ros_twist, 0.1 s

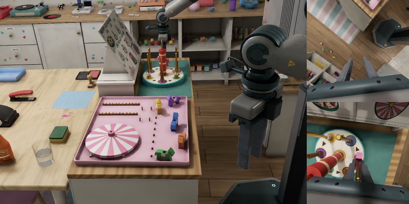R 433 -720 841, 0 0 -100, -18 -98 0, 20. L 396 472 1095, 0 0 -100, -78 -63 0, 42. Base. Camera 647 1000 1570, -7 -86 -50, -99 11 -5

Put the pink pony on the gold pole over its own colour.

right_twist: {linear: {x: 0.000, y: 0.000, z: 0.000}, angular: {x: -0.02, y: 0.03, z: -0.01}}
right_gripper: {position: 0.036}
left_twist: {linear: {x: 0.000, y: 0.000, z: 0.000}, angular: {x: 0.00, y: 0.00, z: 0.00}}
left_gripper: {position: 0.042}
cmd_vel: {linear: {x: 0.000, y: 0.000}, angular: {z: 0.00}}
